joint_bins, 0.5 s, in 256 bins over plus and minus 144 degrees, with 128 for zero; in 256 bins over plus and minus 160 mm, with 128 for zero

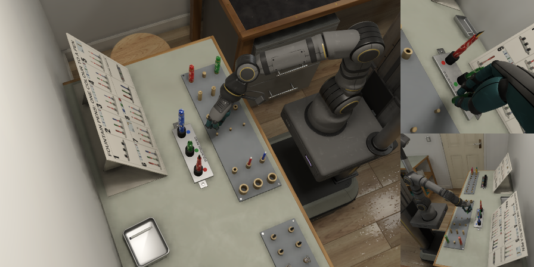R joints -2 -3 -18 114 30 42 -54, 464 -44 949, 0 0 -100, 94 34 0, 4, tips 13 30 104, 18 45 105, 3 48 105. Torso joints 432. Base. Camera 776 476 2148, -19 -39 -90, -92 38 3

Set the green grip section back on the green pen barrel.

130 136 127 114 133 144 114 0 128 128 128 128 128 128 128 128 128 128 128 128 128
